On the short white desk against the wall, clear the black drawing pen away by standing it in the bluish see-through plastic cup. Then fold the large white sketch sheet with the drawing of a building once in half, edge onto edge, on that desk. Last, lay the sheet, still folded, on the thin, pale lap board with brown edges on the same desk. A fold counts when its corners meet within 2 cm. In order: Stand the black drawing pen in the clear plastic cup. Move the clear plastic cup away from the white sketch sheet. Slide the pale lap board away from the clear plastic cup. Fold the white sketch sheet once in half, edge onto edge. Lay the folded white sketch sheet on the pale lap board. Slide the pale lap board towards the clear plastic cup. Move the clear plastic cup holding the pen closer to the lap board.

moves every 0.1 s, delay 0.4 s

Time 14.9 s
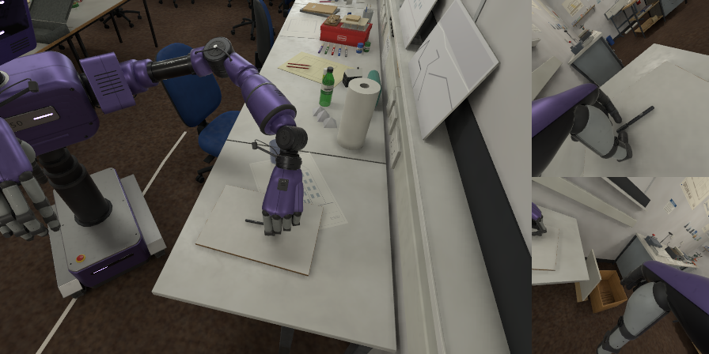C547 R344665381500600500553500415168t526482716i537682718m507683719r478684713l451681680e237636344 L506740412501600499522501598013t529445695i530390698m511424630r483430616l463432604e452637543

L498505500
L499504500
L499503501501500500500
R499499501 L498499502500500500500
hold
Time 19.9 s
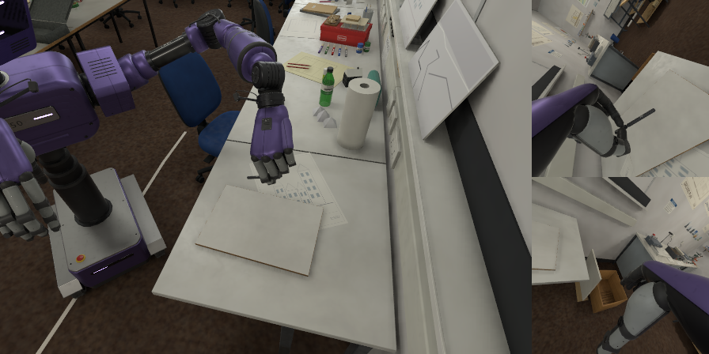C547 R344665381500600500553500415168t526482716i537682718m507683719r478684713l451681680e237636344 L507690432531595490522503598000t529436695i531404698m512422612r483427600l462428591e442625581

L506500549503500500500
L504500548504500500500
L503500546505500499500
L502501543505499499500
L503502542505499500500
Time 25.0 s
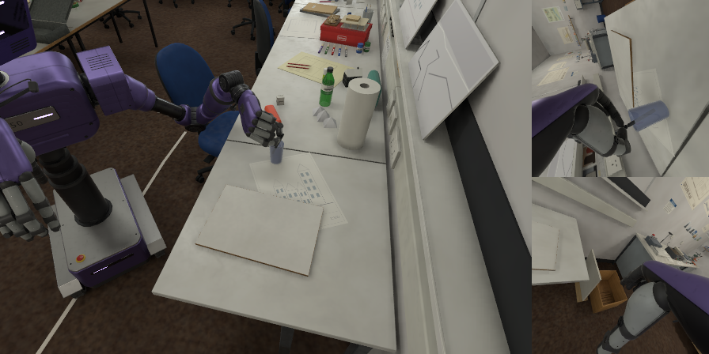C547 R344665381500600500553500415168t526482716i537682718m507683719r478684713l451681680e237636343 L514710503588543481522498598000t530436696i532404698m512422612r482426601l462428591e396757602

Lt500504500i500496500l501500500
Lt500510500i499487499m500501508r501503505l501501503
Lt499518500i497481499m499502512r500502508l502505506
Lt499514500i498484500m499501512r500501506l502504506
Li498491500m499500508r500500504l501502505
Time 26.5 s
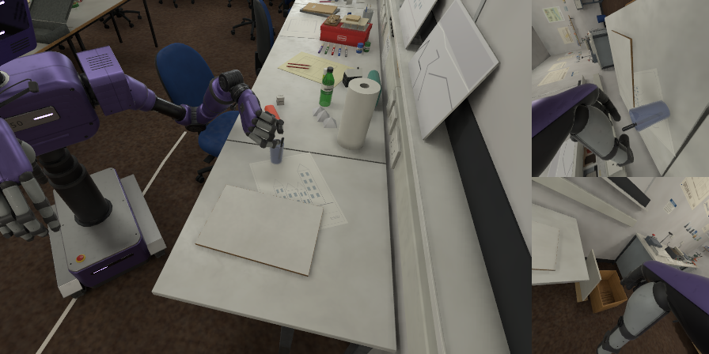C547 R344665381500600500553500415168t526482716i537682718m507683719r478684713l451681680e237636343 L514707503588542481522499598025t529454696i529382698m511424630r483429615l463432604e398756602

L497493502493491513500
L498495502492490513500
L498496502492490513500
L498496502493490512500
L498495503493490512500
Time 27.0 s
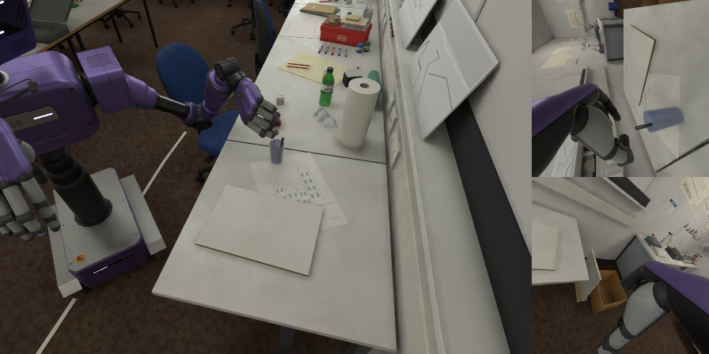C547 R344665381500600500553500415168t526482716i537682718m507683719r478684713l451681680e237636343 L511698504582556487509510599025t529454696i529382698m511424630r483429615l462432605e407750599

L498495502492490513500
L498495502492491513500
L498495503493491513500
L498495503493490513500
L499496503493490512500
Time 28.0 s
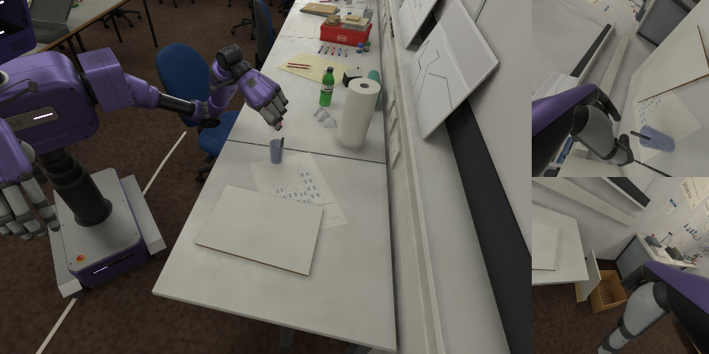C547 R344665381500600500553500415168t526482716i537682718m507683719r478684713l451681680e237636343 L508697506550586492463530588025t529454696i529381698m511424630r483429615l462432605e419742593

L499496504493490512500
L499497504494491511500e509494491
L499498504495493509500e507492498
L499498503497496506500e504491507
hold
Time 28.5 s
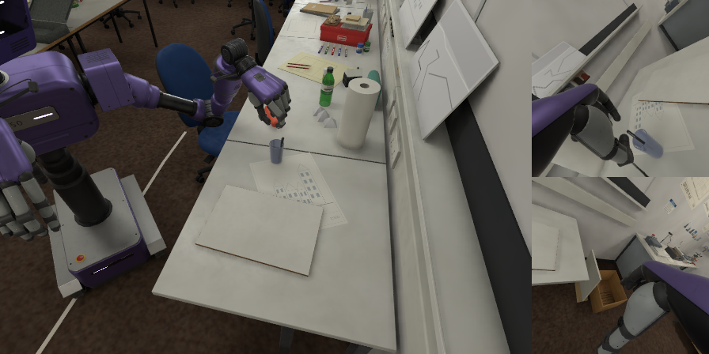C547 R344665381500600500553500415168t526482716i537682718m507683719r478684713l451681680e237636343 L506697507529595486439529574025t529454696i529381698m511424630r483429615l462432605e424738589

hold
hold
hold
Lt500501502i500498503m500500502
Lt499511512i499485514m499500518r500500505l501501502
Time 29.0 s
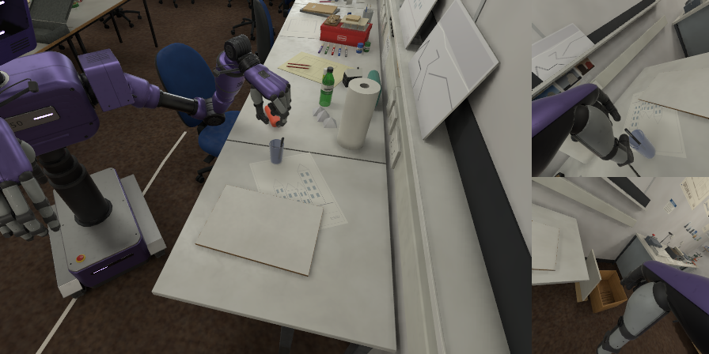C547 R344665381500600500553500415168t526482716i537682718m507683719r478684713l451681680e237636343 L505696508519597482430526566025t529454696i529381698m511424630r483429615l462432605e426735589

Lt498533521i498463521m497475559r499496546l503506522
Lt498553517i504449515m496436579r495454587l499484565
Lt499547506i505461504m497401559r493406583l488428579
Li508481499m499422524r496409542l485393546
L499498501500499500500i506493498m501463503r502447507l491415504
Lt500505499m501489499r502476497l500465490
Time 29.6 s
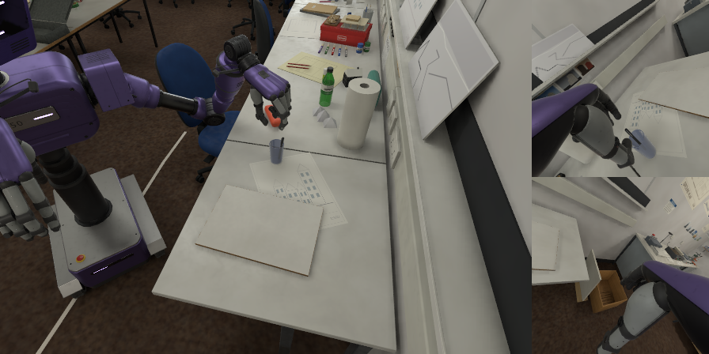C547 R344665381500600500553500415168t526482716i537682718m507683719r478684713l451681680e237636343 L505696508519597482430526566072t527479715i527349719m509412678r482430651l465438623e426735590

Li501496499r501485498l501487493
hold
hold
L500509499t500493501i500506500m500509500r500508500l499511505
L501519497t500488502i500512501m500513501r500512500l499511506
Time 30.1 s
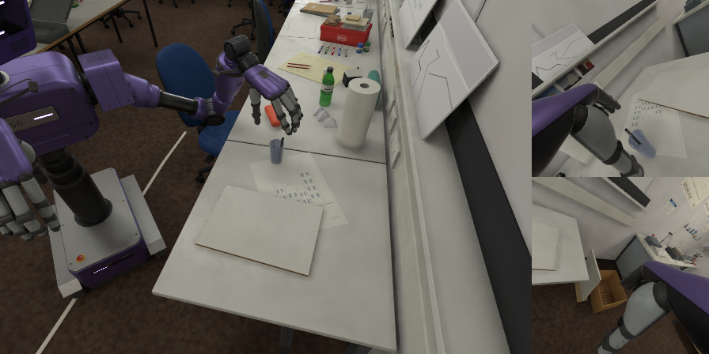C547 R344665381500600500553500415168t526482716i537682718m507683719r478684713l451681680e237636343 L505696508519597482430526566168t527517716i536324720m507319719r478325714l452327684e426735589

L501528495t499485501i500512500m500513500r500511500l500511505
L501531494t499487500i500510499m500512500r500511500
L502531496t500490500i500510500m500512500r500511500l500501501
L503531497t500498500i500501500m500502500r500508500
L502531497500500500500t500486501i500507501m500504500r500506500l500501500
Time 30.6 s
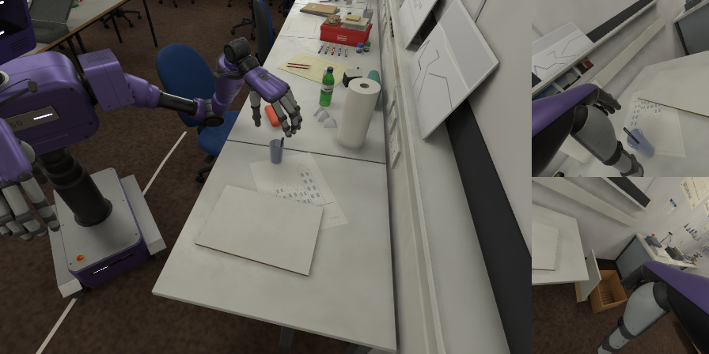C547 R344665381500600500553500415168t526482716i537682718m507683719r478684713l451681680e237636343 L506701507519597482429526566154t527509718i537330720m507328719r478327713l452336688e422740589

L501530497t500499500i500501500m500501500
L501526498t500489500i500507500m500505500l500499500
L502521499t500503499i500500499m500502500
L502511500t500493500i500503500m500503500
L500503501t500505500i500498500m499500500
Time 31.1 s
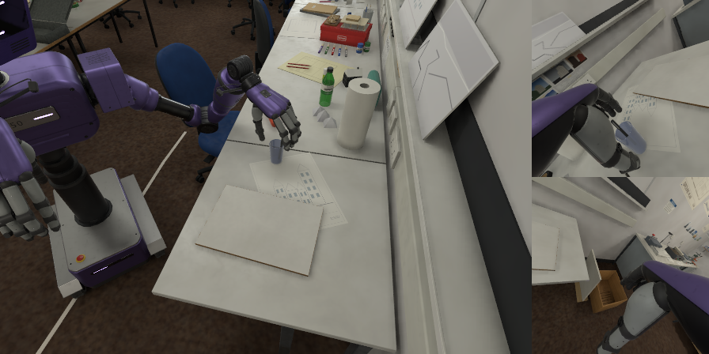C547 R344665381500600500553500415168t526482716i537682718m507683719r478684713l451681680e237636343 L507719504519597482429526566124t526491718i536342720m507340719r478341713l453342690e413750588

Lt500504500l500499500
Lm500499500
Lt500497500i500504500m500504500r500503500l500504501
Lm500505500r500504500l500506501
Li500504500m500505500r500504500l499505501
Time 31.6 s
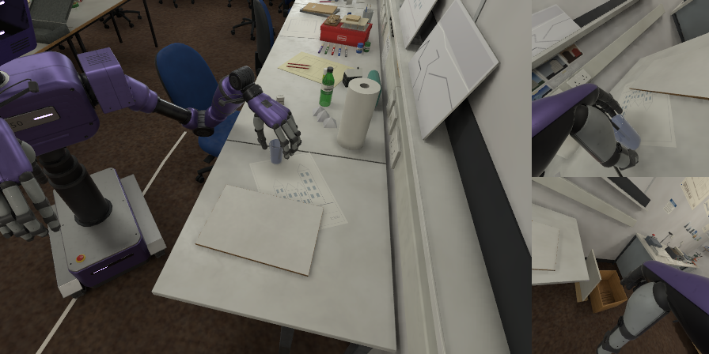C547 R344665381500600500553500415168t526482716i537682718m507683719r478684713l451681680e237636343 L508726504519597482429526566121t526491718i536344720m507343719r478342713l452339689e410754588

Lt500497500i500504500m500505500r500504500l499499499
Li500504500m500505500r500504500
Lt500497500i500504500m500505500r500505500
Lt500497500i500505500m500505500r500505500
Lt500497500i500505500m500505500r500505500
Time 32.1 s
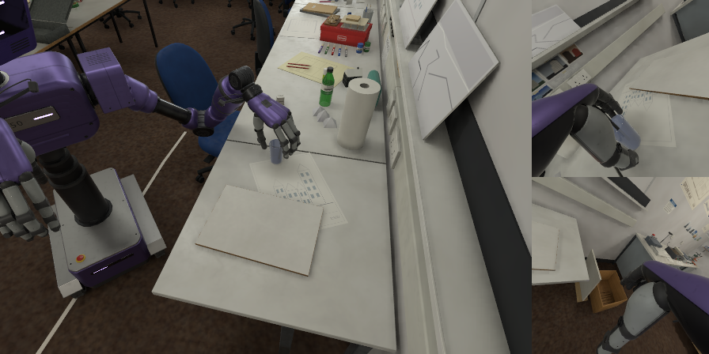C547 R344665381500600500553500415168t526482716i537682718m507683719r478684713l451681680e237636343 L508726504519597482429526566116t526489718i536348720m507348719r478346713l453353693e410754588

Lt500497500i500505500m500505500r500505500l498489497
Lt500496500i500505500m500505500r500505500
Lt500496500i500505500m500505500r500505500
Lt500496500i500505500m500505500r500505500
Lt500496500i501505500m500505500r500505500
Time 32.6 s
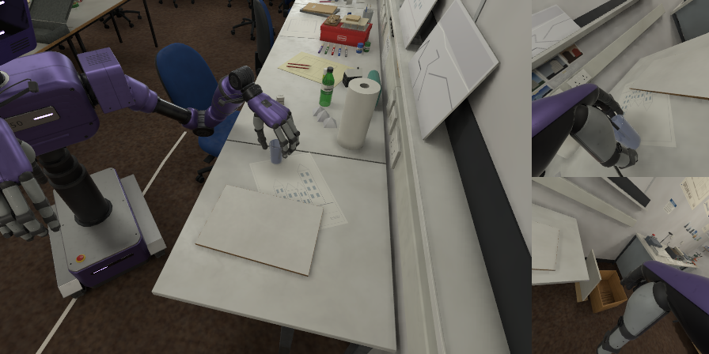C547 R344665381500600500553500415168t526482716i537682718m507683719r478684713l451681680e237636343 L508726504519597482429526566103t526485718i536355720m507356719r479354713l454353694e410754588

Lt500496500i501505500m500505500r500505500
Lt500496500i500505500m500505500r500505500
Lt500496500i500505500m500505500r500505500
Lt500496500i500505500m500505500r500505500
Lt500496500i500505500m500505500r500506500
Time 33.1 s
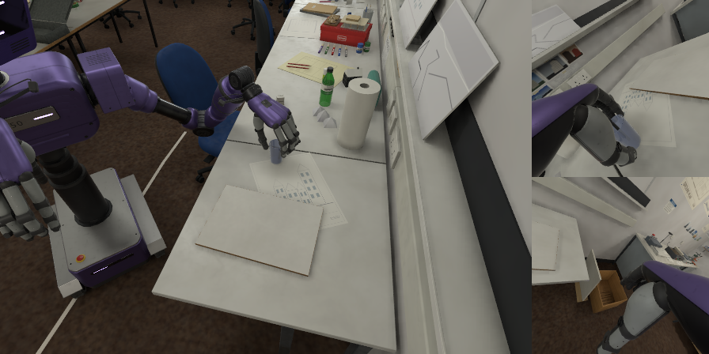C547 R344665381500600500553500415168t526482716i537682718m507683719r478684713l451681680e237636343 L508726504519597482429526566090t526479718i537363720m507364719r479361713l452345691e410754588

Lt500495500i500505500m500505500r500506500
Lt500495500i500505500m500505500r499506500
Lt500495500i500506500m500505500r499506500
Lt500495500i500505500m500505500r500506500
Lt500495500i500506500m500505500r500506500
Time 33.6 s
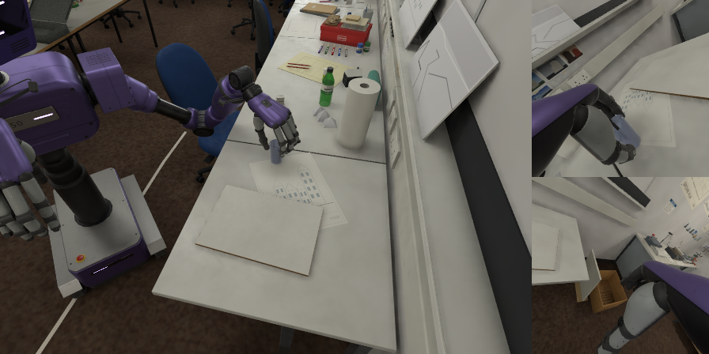C547 R344665381500600500553500415168t526482716i537682718m507683719r478684713l451681680e237636343 L508726504519597482429526566074t527473718i537372720m507373719r479371713l452345691e410754588

Lt500495500i500506500m500505500r500506500
Lt499500500i500506500m500505500r500506500
Lt500496499i500501499m500500499
Lt500492498i500501499m500500499
Lt501488498i500502499l500498499
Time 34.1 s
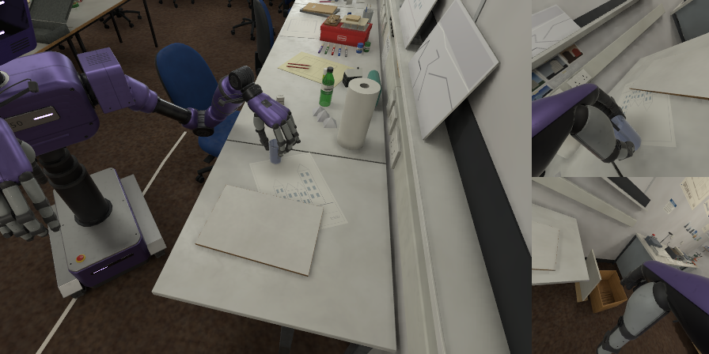C547 R344665381500600500553500415168t526482716i537682718m507683719r478684713l451681680e237636343 L508726504519597482429526566059t527465718i537381720m507381719r478381713l452345691e410754588

Lt501491499i500504499m500502499
Li499506499m500504499r500501500
hold
hold
hold
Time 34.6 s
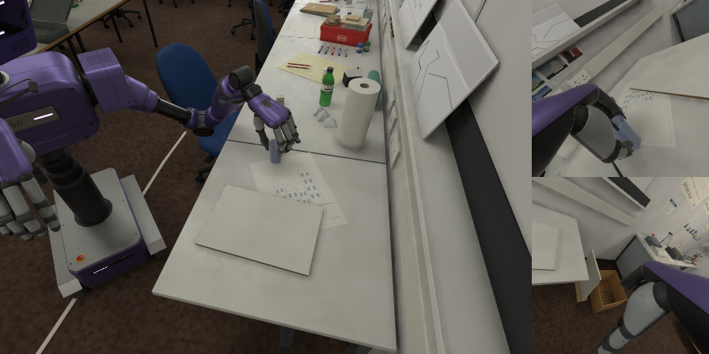C547 R344665381500600500553500415168t526482716i537682718m507683719r478684713l451681680e237636343 L508726504519597482429526566057t526464717i537381719m507381719r478386713l452346692e410754588

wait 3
L499488500
L501477499500499500500
L512472498
L526477496501498500500
L538487493500497500500
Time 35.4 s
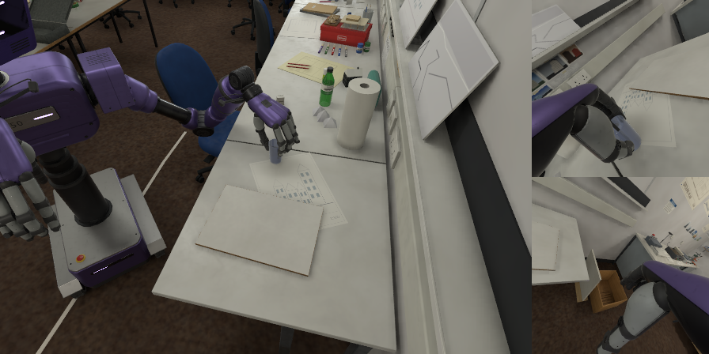C547 R344665381500600500553500415168t526482716i537682718m507683719r478684713l451681680e237636343 L508726504519597482429526566056t527464718i536382719m507382719r478387713l453349692e411753588

L544495490499496499500
L546498489498496498500
L547499488498496497500
L548499488498495495500
L549499488498495495500
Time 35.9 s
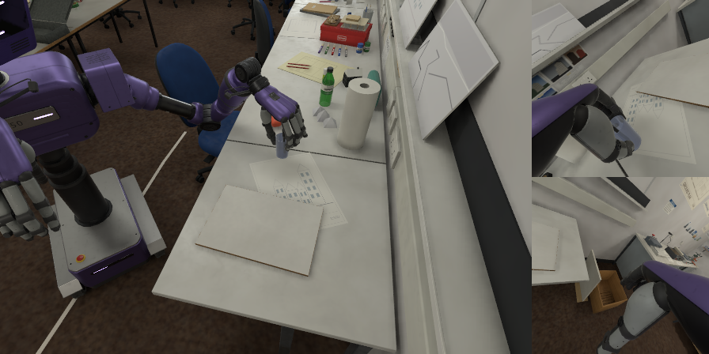C547 R344665381500600500553500415168t526482716i537682718m507683719r478684713l451681680e237636343 L520716501517597485427523564056t527464718i536382719m507382719r478387713l453349692e424739587

L549499489497495494500e514488480
L549498490497495494500e513490478
L548498490497495494500
L548498490497495493500
L542503489497495493500
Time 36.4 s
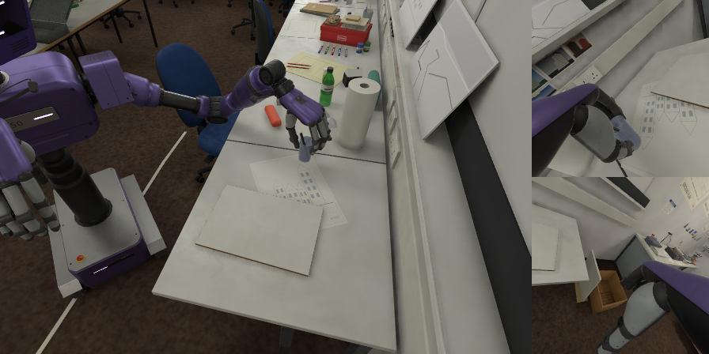C547 R344665381500600500553500415168t526482716i537682718m507683719r478684713l451681680e237636343 L546716494515598487422520560056t527464718i536382719m507382719r478387713l453349692e436724581

L533510490496496493500t500491499m500502500
L518518492496497493500
L507522496
L501519499
L498513500
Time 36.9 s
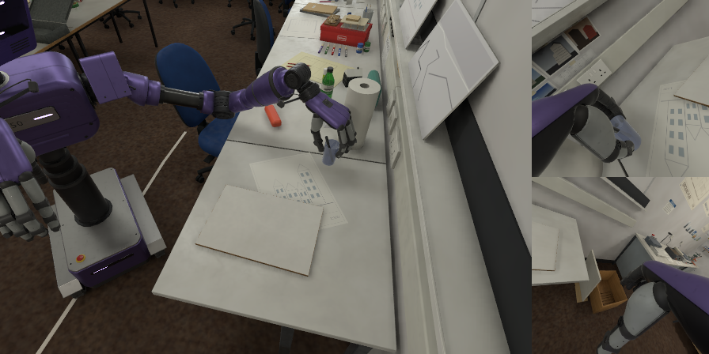C547 R344665381500600500553500415168t526482716i537682718m507683719r478684713l451681680e237636343 L571717489515598489419519555056t527464718i536382719m507382719r478387713l453349692e444712571

L498507500
hold
L500499501501500500500
hold
L499499501t500493499i500504499l499497499
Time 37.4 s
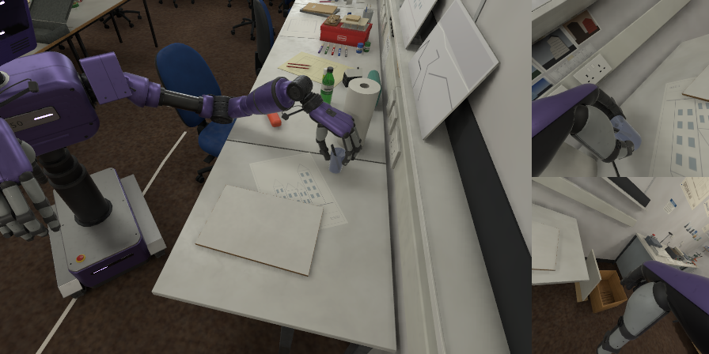C547 R344665381500600500553500415168t526482716i537682718m507683719r478684713l451681680e237636343 L574726487522597486419526552056t526464718i536382719m507382719r478387713l453349692e440721572

Lt500498500i500501500m500501500l500499500
Lt500501500i500499500m500499500r500499500
Lt500502500i500498500m500498500r500498500l500497499
Lt500503500i500497500m500496500r500496500l500497499
Lt500504500i500496500m500495500r500495500l501498499
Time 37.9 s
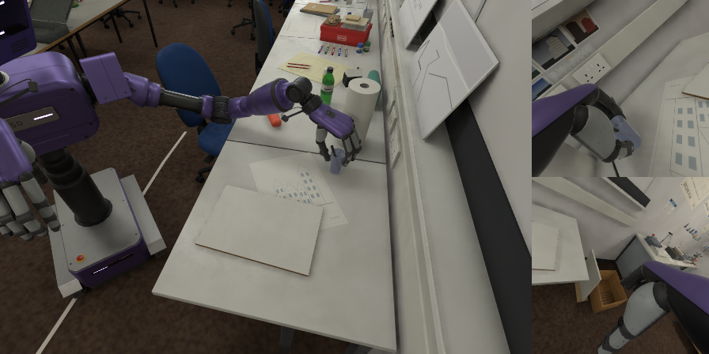C547 R344665381500600500553500415168t526482716i537682718m507683719r478684713l451681680e237636343 L575726487522597487419526552056t526464718i537382719m507382719r478387713l453350693e441720572

Lt500510500i500485500m500485500r500484500l501492497
Lt500517500i500478500m500480500r500475500l500485495
Lt500522500i500475500m500479500r500469500l499479491
Lt500517500i500481500m500481500l499483492
Lt500507500r500487499l499490495
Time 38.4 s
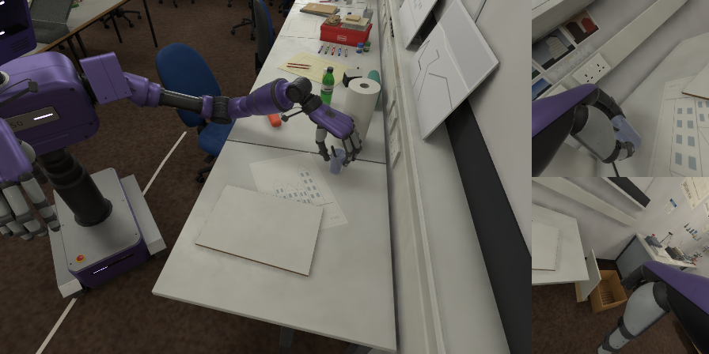C547 R344665381500600500553500415168t526482716i537682718m507683719r478684713l451681680e237636343 L575726487522597486419526552067t526469718i537376720m507376720r478381713l453346691e441720572

Ll499498499
Lr500498500l500501501
Ll500503502
L499498501l500504502
L498491502l500504502
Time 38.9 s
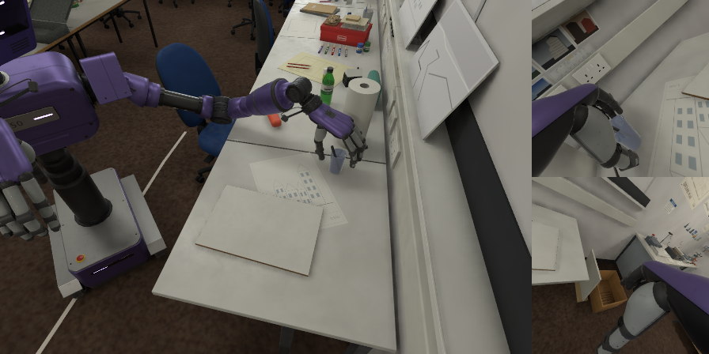C547 R344665381500600500553500415168t526482716i537682718m507683719r478684713l451681680e237636343 L575726487522597486419526552121t526492718i537345720m507346720r478345713l451321681e441720572

L497481502l500504502
L497469502l500504502
L496463501l500505502
L496461501l500505502
L496463501l500505502
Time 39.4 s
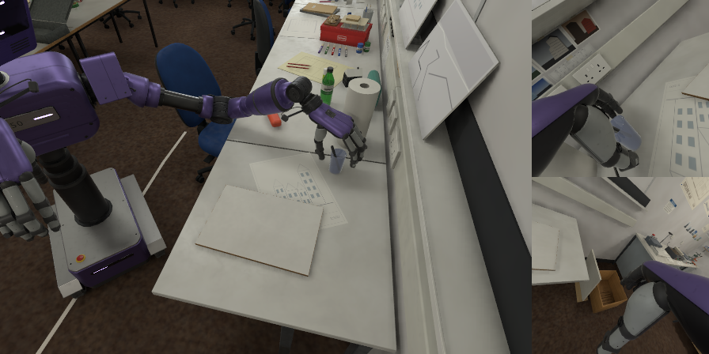C547 R344665381500600500553500415168t526482716i537682718m507683719r478684713l451681680e237636343 L574724487522597486419526552121t526492718i537345720m507345720r478344713l451326684e441719572

L496469503l500505502
L496477503l500505502
L498488503l500504502
Ll501504502
L499501501
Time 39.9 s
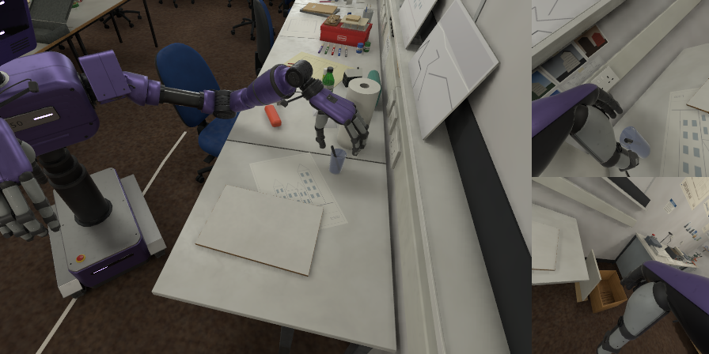C547 R344665381500600500553500415168t526482716i537682718m507683719r478684713l451681680e237636344 L573705487521597487419525552121t526492718i537345720m507345720r478344713l451335687e446708570

hold
hold
L499499501
L495500499500502500500t500494500i500507500m500508500r500508500l500508501
L488500496501505501500t500490500i500511500m500512500r500512500l500512501
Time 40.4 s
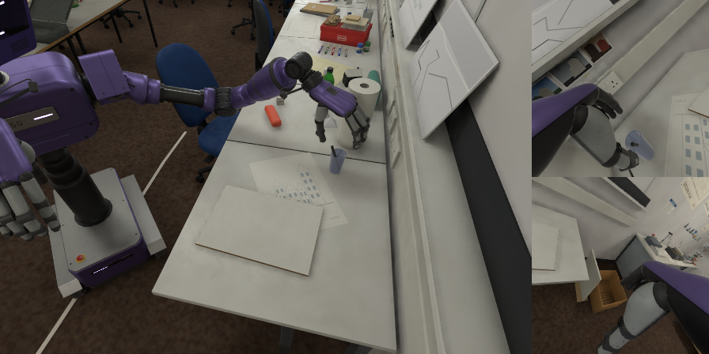C547 R344665381500600500553500415168t526482716i537682718m507683719r478684713l451681680e237636343 L572701488522597487419526552121t526492718i537345720m507345720r478344713l452341690e446707571

L478500492501510502500t500490500i500511500m500512500r500512500l500512500
L468500489502514502500t500491500i500511500m500513500r500512500l500510500
L463501487502517502500t500491500i500512500m500513500r500512500l500511500
L461501487503518504500t500491500i500512500m500513500r500512500l500511500
L462502486503519505500t500491500i500513500m500513500r500512500l500510500
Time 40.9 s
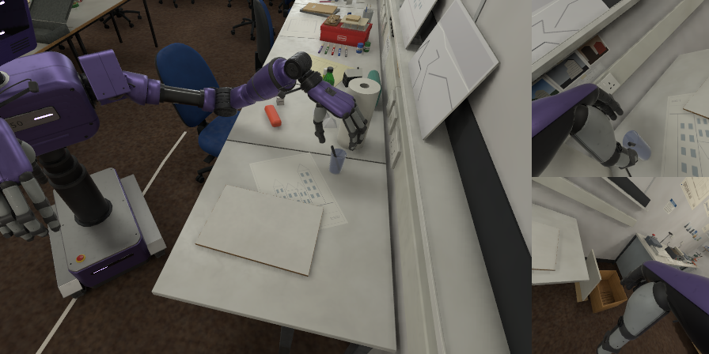C547 R344665381500600500553500415168t526482716i537682718m507683719r478684713l451681680e237636343 L567701486520597486423524559100t526483718i537356720m507357720r478356713l452354691e446708571

L464503485503519505500t500490500i500513500m500513500r500513500l500511500
L465505485502518505500t500489500i500514500m500513500r500513500l500511500
L466507487502518505500t500488499i500514499m500506499r500513500l500511500
L467511487502518504500t500488499i500507499m500506499r500506500l500505500
L470515486503519503500t500488500i500504500m500504500r500504500l500505500
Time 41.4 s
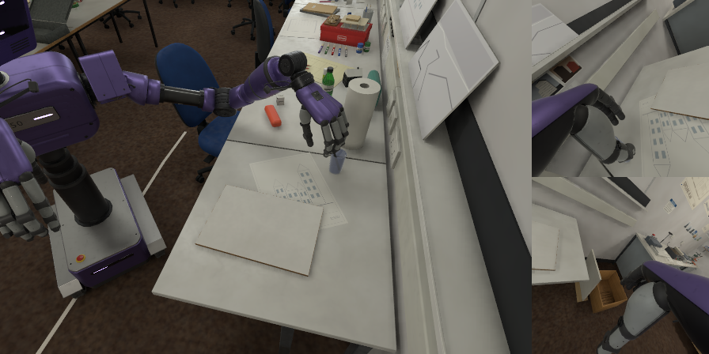C547 R344665381500600500553500415168t526482716i537682718m507683719r478684713l451681680e237636343 L547703478513598486446519582064t526468718i537376720m507379720r478376713l452372691e445709572

L472520485503519503500t500490500l500504500
L474523486503518503500t500495499i500505499m500502499
L474524487503518503500t500498500i500501500m500501500
L475524486503518502500t500494498i500503499m500502499
L475525485502518502500t501484496i500507498m501504499
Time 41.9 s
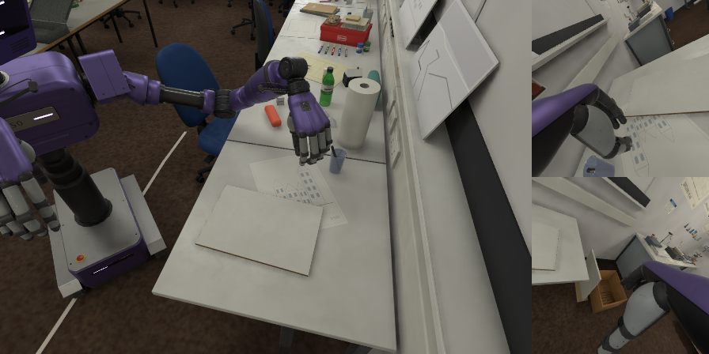C547 R344665381500600500553500415168t526482716i537682718m507683719r478684713l451681680e237636344 L531710470506599489477512597034t526449718i537389720m507389719r478389713l452384691e446710568

L475527486502517502500t500499500i501500500m501500500
L477524488502515502500t500498500i500501500m500501500
L482518492502512501500t499509503i500494502m500497501
L488509496501508501500
L494503499
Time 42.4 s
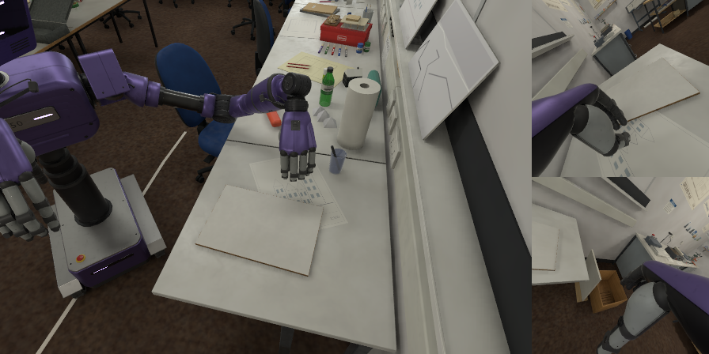C547 R344665381500600500553500415168t526482716i537682718m507683719r478684713l451681680e237636343 L518722463501600493507506600016t527437715i537396718m507393718r478389713l452386691e446712563

hold
hold
L501504501
L501511501
L500515501499499501500
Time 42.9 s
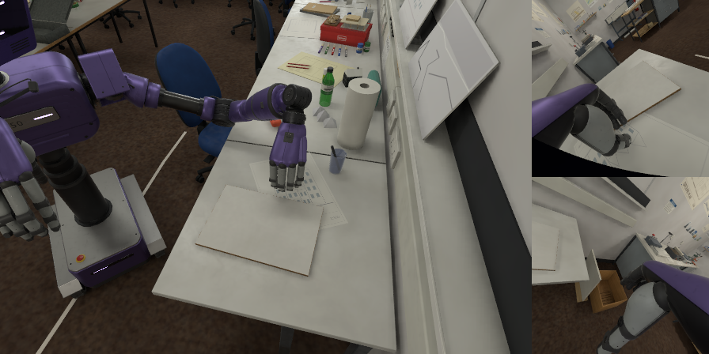C547 R344665381500600500553500415168t526482716i537682718m507683719r478684713l451681680e237636343 L512729460500600496523504597030t526446718i537390720m507390719r478389713l452386691e446715559

L499515501
L499514501
L498513501e497508489
L499508501500500500500
hold
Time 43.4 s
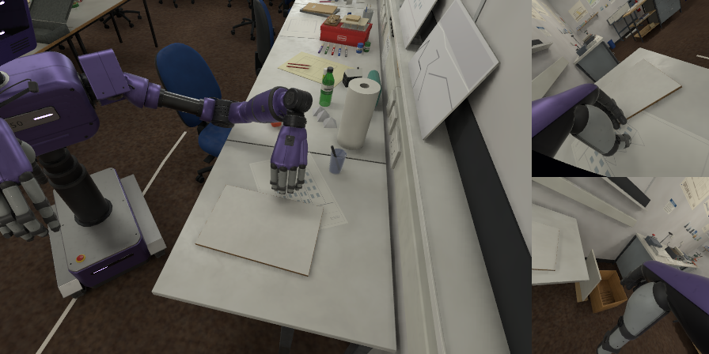C547 R344665381500600500553500415168t526482716i537682718m507683719r478684713l451681680e237636343 L512734459498600495522505598030t526446718i537390720m507390719r478389713l452386691e445716560

hold
hold
L499503500499500500500
L499504500t501502500
hold
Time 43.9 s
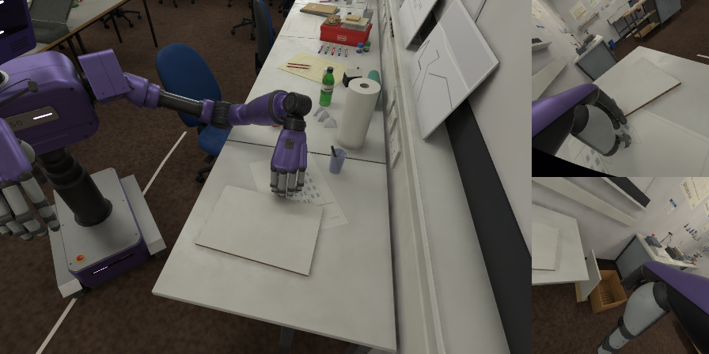C547 R344665381500600500553500415168t526482716i537682718m507683719r478684713l451681680e237636343 L512738460498600495522505598029t526445718i537390720m507390719r478389713l452386691e443719560

L499505501
hold
hold
hold
L498504497t500512501i500491500m500491500r500491500l500491500
